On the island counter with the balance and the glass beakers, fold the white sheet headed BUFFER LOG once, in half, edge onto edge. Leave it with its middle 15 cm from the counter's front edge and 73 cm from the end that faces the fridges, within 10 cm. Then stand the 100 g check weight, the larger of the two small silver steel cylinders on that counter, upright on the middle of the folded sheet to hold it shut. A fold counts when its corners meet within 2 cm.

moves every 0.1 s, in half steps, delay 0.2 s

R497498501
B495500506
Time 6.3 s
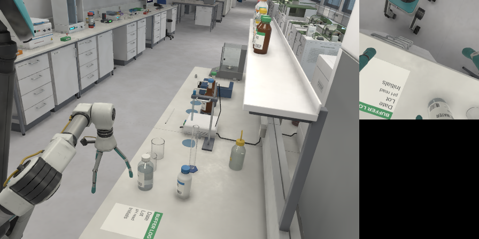C527 R437694489500600500534500594175t500404700i583548700m417548700e412630401

B482498521
B468496538
B460495546
B463496543
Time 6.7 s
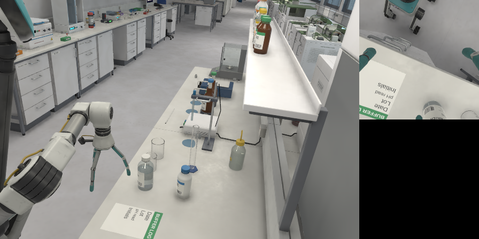C527 R432694494499600501531500595175t500404700i583548700m417548700e411630404

B475498529
R504500498
hold
hold
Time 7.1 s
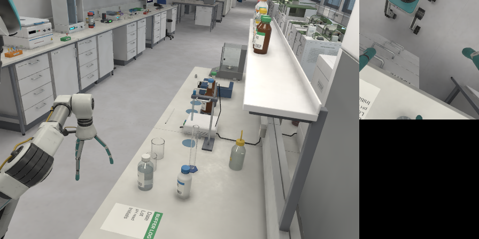C527 R412694508500600500520500598175t500404700i583548700m417548700e402629417

hold
hold
hold
hold
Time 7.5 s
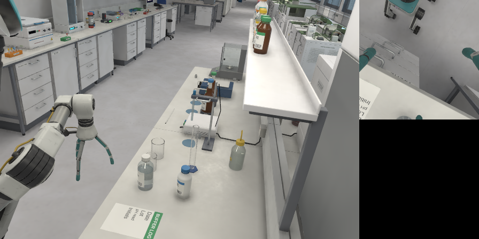C527 R413694507500600500521500598175t500404700i583548700m417548700e402630417

R513498475500494500500t500505500i496498500m504498500
R532498446500486500500t500510500i491495500m509495500
R552498416502480501500t500512500i490494500m510494500
R565498400502478501500t500511500i491494500m509494500e532524405
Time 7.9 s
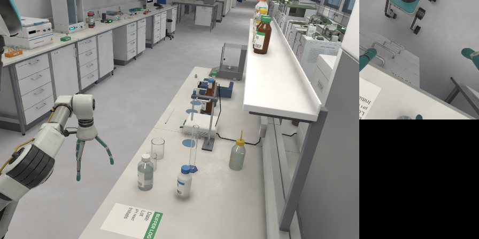C527 R414694507500600500520500598175t500405700i582547700m418547700e402630416

R568498393500480503500t500511500i490495500m509495500e531528406
R573500394499480502500t500511500i490495500m510495500e526530410
R579502399499480502500t500511500i490495500m510495500e525536417
R586504405499478502500t500511500i491494500m509494500e526542428
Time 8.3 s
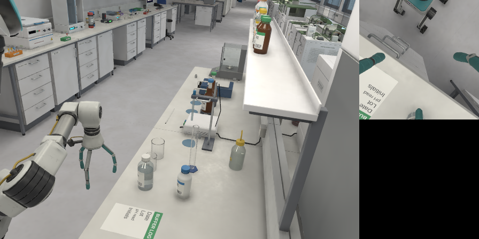C527 R425694489499600501507499600141t500424700i566538700m433538700e407633402

R593504416500478503500t500511500i491494500m509494500e526544444
R600506424500478500500t500511500i490494500m510494500e526544456
R606510435500478500500t500511500i490494500m510495500e528544476
R611512441500480500500t500511500i490494500m510495500e527544489
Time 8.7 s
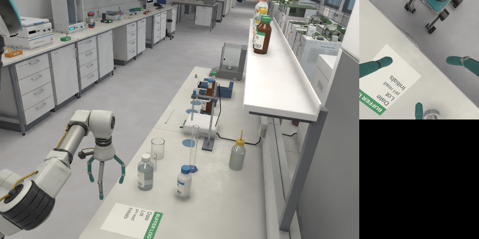C527 R440695473497600501495498600111t500439700i554531700m446531700e411639389

R613518448499480502500t500512500i490494500m510494500e529546503
R612524453500480500500t500512500i490494500m510494500
R603536461500478500500t500512500i490494500m510494500
R588546469500478500500t500511500i489494500m511494500
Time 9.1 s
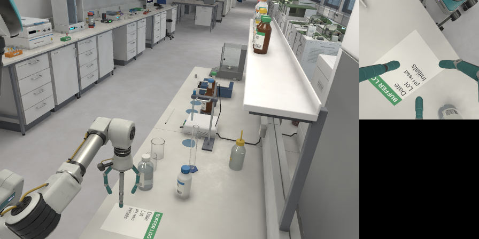C527 R458697463496600501483498598081t500454700i541523700m459524700e415646386

R566550480500482500500t500505500i495498500m505497500e524542515
R546548489500486500500t500503500i495498500m505497500e518534510
R525530495t500505499i494497499m505497499
Rt500513497i485491496m515491496
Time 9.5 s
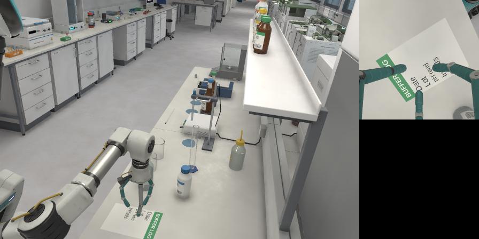C527 R472704458494600501472497596057t500466700i531518700m469518700e420654388

Rt500499500i500499500m501500500
Rt500495501i505503501m496502501
R497498503m493504502
hold
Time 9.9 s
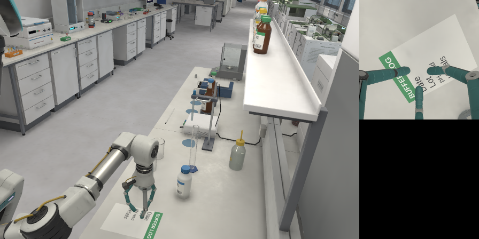C527 R475708457495600501469497595043t500471699i523513699m477514699e421656388

hold
hold
R496496505
hold
R496496505
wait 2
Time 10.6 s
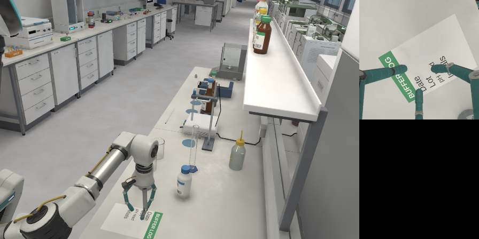C527 R475708457495600501469497595052t500468699i528516699m472516700e421656388

Rt500514501i503501500m514492500
hold
Rt500515500m514492500
Rt500510499i501501500m508496500
hold
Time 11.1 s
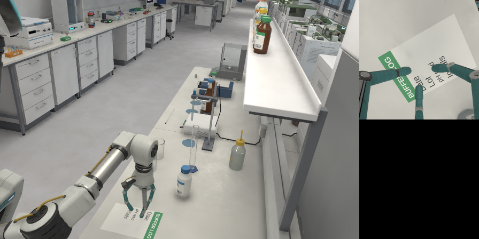C527 R475708458495600501469497595037t500479700i530517699m483510700e421656388

hold
hold
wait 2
R489524507
R481548510
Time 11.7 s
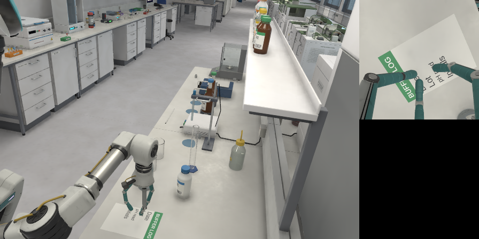C527 R475708458495600501469497595026t500489699i531518699m491506700e421656388

R481562510
R486556507
R491536505
hold
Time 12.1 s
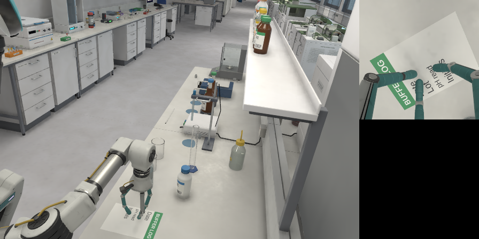C527 R473715459495600501469497595026t500489699i531518699m491506700e422659386

hold
hold
hold
R499500502
R499504502e502500504
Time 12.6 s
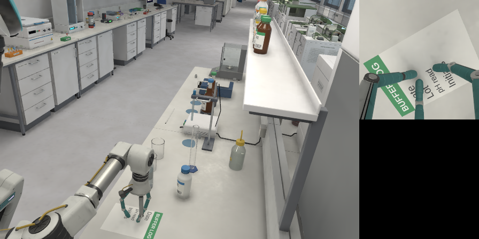C527 R472719459495600501469497595026t500489699i531518699m491506700e423662384

R499508502
R499508502
R499508502
R499508502
R499508502
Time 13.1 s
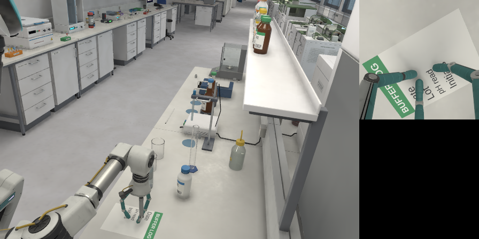C527 R472720459495600501469497595026t500489699i531518699m491506700e423661384

R497508503
R497508503
R497508503
R499498502m499499500
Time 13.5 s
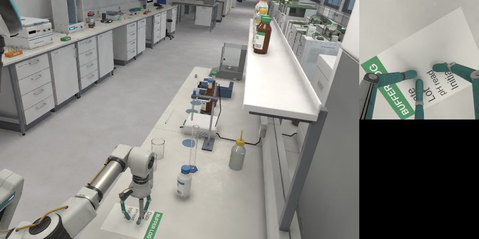C527 R472721459495600501469497595025t500489699i531518699m491506700e423662384

hold
Rm498499500
Rm499499500
hold
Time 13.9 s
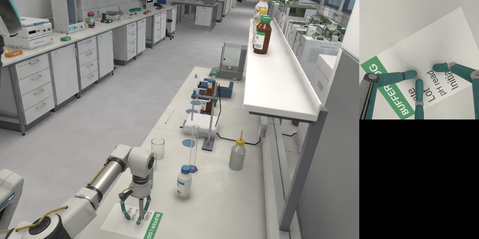C527 R472721459495600501469497595025t500489699i531518699m491506699e423662384

Rm501500500
R499482502500502500500
R500454503500506500500
R506430502498510499500
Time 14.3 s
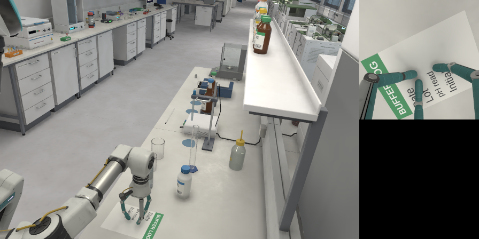C527 R472721459495600501469497595026t500489699i531518699m490505699e423662384

R512426502498512499500
R512444502
R507470501499506502500
hold
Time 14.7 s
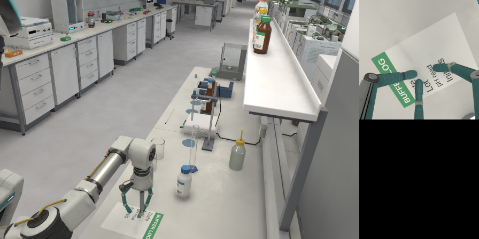C527 R473713459495600501473498596025t500489699i531518699m491505699e422659386

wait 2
R499496502
R499496502501500498500
hold
R499498502
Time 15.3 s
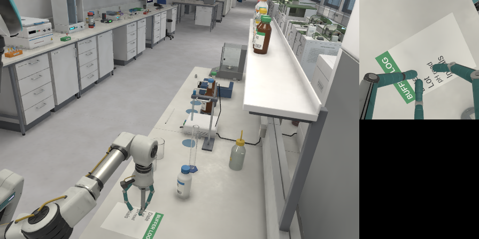C527 R475709458495600501476498597025t500489699i531518699m491505699e421657388

hold
hold
R492522504
R486546504
R486560504
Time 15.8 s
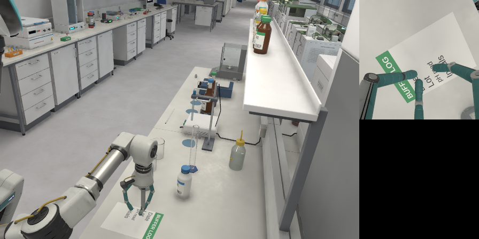C527 R475709458495600502476497597025t500489699i531518699m491505699e421657388

R490554502500498500500
R493534502
R496516502
hold
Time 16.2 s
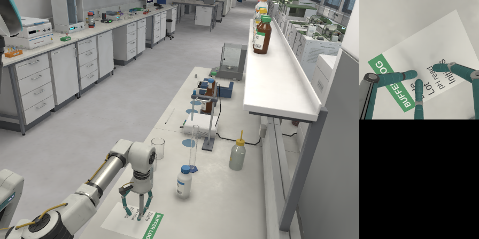C527 R473717459495600502476497597025t500489699i531518699m491505699e423661385

R499500502
hold
hold
R497500503
R499504502
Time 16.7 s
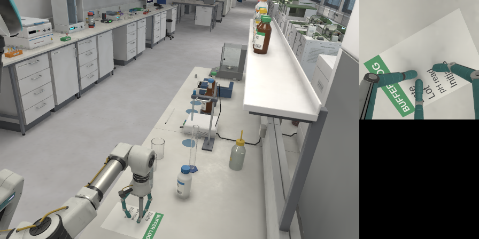C527 R473719459495600502475497597025t500489699i531518699m491505699e423663384

R499508502
R499508502
R497508503
R497508503
R497508503e502500504
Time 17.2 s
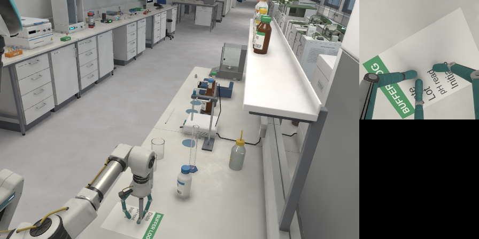C527 R473721459495600502475497597025t500489699i531518699m491505699e423663384

R499508502e502502501
R499498502e503506503
Rt500499501m499501501
hold
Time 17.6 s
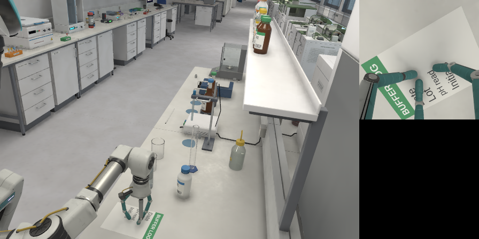C527 R473721459495600502475497597025t500489699i531518699m491505699e423663384

hold
Rm499500500
Rt500499500
R497500503
R493502505
R485504506
R471504507
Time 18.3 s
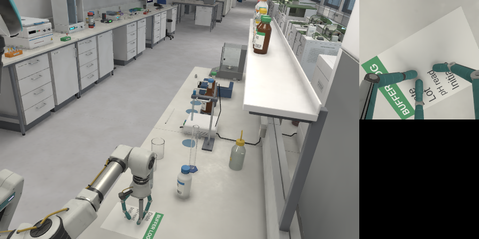C527 R473721459495600502475497597025t500489700i531518699m490506699e423664384

R455504510
R442502514499498502500m501500500
R431502518
R424502520499496502500m502501501e494496482
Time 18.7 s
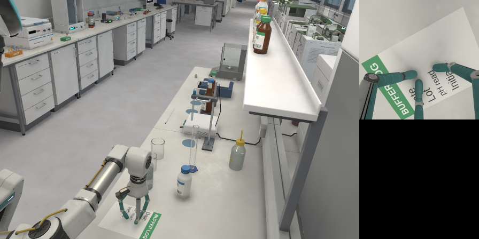C527 R469721459496600502475497597026t500489699i531518699m490505699e423664382

R419502519499494502500t500499501e493492481
R421502517e493492484
R421504517500494503500m500501501e494494485
R421504520500494503500m498501500
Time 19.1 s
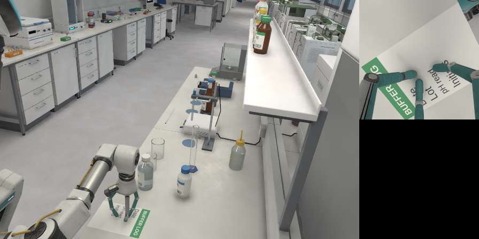C527 R458721462496600501473498596025t500489700i531518699m492505700e422662379

R422504519m497502500
R432504516t500500499m496502500
R444504514m498501500
R464502509
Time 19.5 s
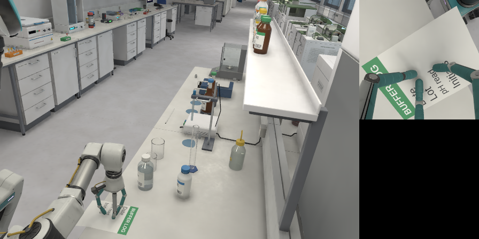C527 R446721464495600501470498595025t500489700i531518699m491506699e421660378

Rm501501501
R492502504500498500500m502501502
R496502502m503501502
Rm502502502
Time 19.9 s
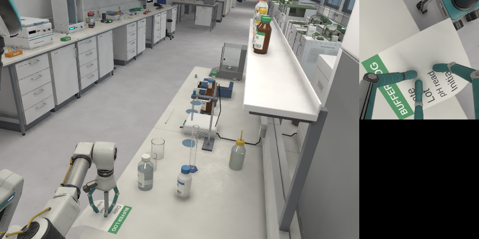C527 R439721466495600501470498595026t500489699i531518699m490505699e420659377

Rt500500501m501503502
Rm499504502
Rm497504501
R493504502499498502500m495504500
R486504504499496502500m493504500
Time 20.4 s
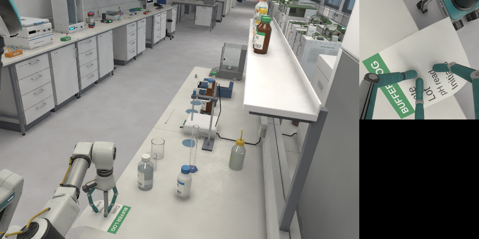C527 R439721466496600501469497595024t500489700i531518699m493505700e420659377

R475502508500494500500m492504500
R465502510498494499500t500498500m496502500
R461502509498496490500t500496501m501500501
R464502509497498479500t500497501m503498501e489476501
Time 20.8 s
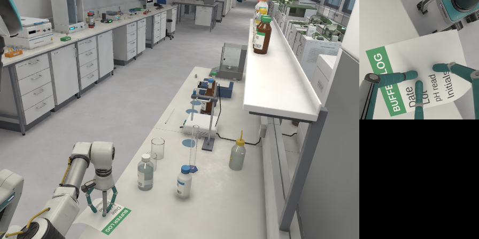C527 R437721466496600501467498594027t500491699i531518699m487507699e420659377

R468502507494500466500t500499501e482460500
R474504507492500460500m502499500
R479506506492500457500t500501500
R483506504491500454500t500502499m502500499
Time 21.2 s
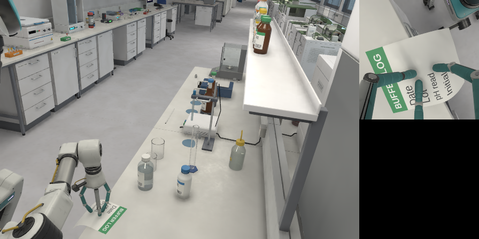C527 R433721467505600499466503594027t500488700i531518699m489506700e418655377

R485508506491500454500t500503499m503500500
R486508504491500451500t500503499m503500500
R486508504493500452500
R487510503491500451500t500499500m502501501
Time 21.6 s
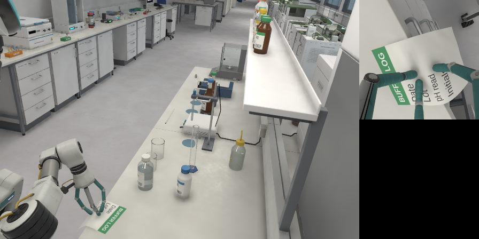C527 R432722467534594494469517594024t500490699i531518699m491505699e415648380

R487510503490500453500m501502501
R489512504490500453500m499502501e482462566
R489512504492500460500m498502501e480466564
R486508504m497503501e487480547
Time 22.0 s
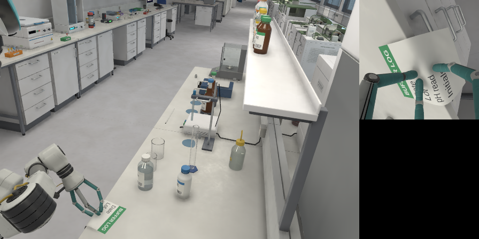C527 R431722467558580490476529592024t500490699i531518699m492505700e412641388

R483504504497500487500m497504501
R482500506
R483500504t500499501m501503500
Rm504501499
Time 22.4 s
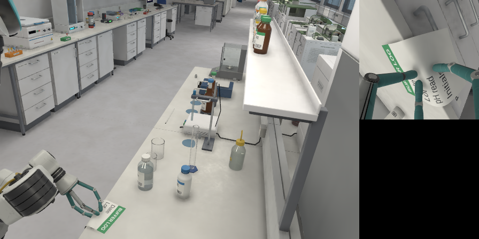C527 R430723468569571488481535592027t500490699i531518699m488506700e410636397

R495500503t500499501m507499498
Rm510497497
Rt500501500m511495496
Rt500502499m511495496
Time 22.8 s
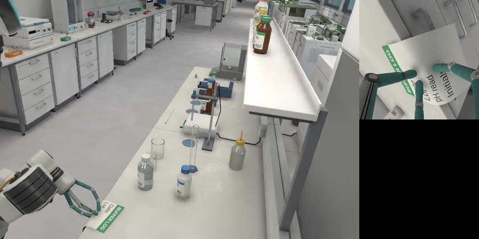C527 R428723468570570488481535592028t500488700i531518699m489507700e409636399

Rt500501499m509498498
Rt500501499m504502501
Rm500506503
Rm496510504
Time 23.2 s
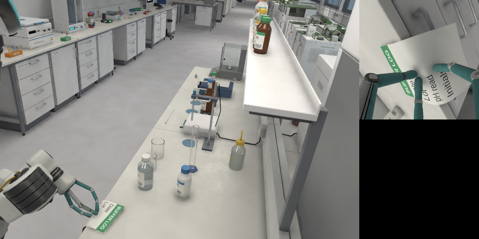C527 R428723468570570488481535592022t500490699i531518699m495502697e409636399

Rt500499500m492513504
Rm489516504
Rm491514502
Rm498508500
Rm507499497
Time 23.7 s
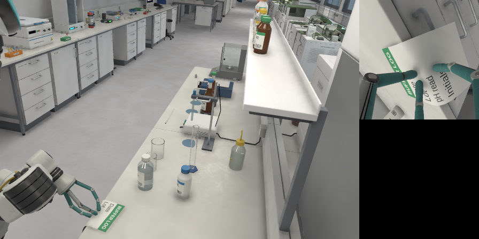C527 R428723468570570488481535592027t500489699i531518699m488507701e409636399

Rm507498497
Rm506499498
hold
Rm504501499
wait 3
Rm505501498
hold
R499498504499498502500
